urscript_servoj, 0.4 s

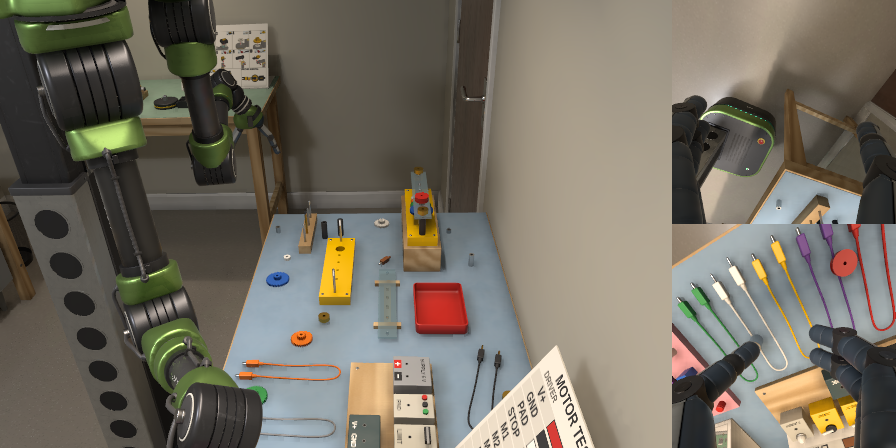R joints 57 10 103 -31 -87 -133, 292 -652 132, 0 0 -100, 35 94 0, 43, tips 0 -31 145, 12 30 146, -12 30 146. L joints 99 5 108 40 -101 112, 80 640 122, -1 0 -100, 94 34 -1, 126, tips 0 75 145, 12 -74 147, -12 -74 147. Torso joints 635. Base. Camera 499 -1005 851, -9 85 -51, 100 7 -5
servoj([0.9976, 0.1826, 1.7926, -0.5375, -1.5205, -2.3137]) # right
rq_move(167) # right
set_thumb([0.000, -0.031, 0.145]) # right
set_index([0.012, 0.030, 0.146]) # right
set_middle([-0.012, 0.030, 0.146]) # right
servoj([1.7355, 0.0919, 1.8780, 0.6959, -1.7687, 1.9624]) # left
rq_move(0) # left
set_thumb([0.000, 0.075, 0.145]) # left
set_index([0.012, -0.074, 0.147]) # left
set_middle([-0.012, -0.074, 0.147]) # left
set_torso([0.635])
set_base([0.000, 0.000, 0.0000])

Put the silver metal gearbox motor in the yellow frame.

servoj([0.9963, 0.1849, 1.7960, -0.5379, -1.5258, -2.3156]) # right
rq_move(166) # right
servoj([1.7354, 0.0966, 1.8818, 0.6972, -1.7763, 1.9683]) # left
set_torso([0.626])
set_base([0.000, 0.000, 0.0003])
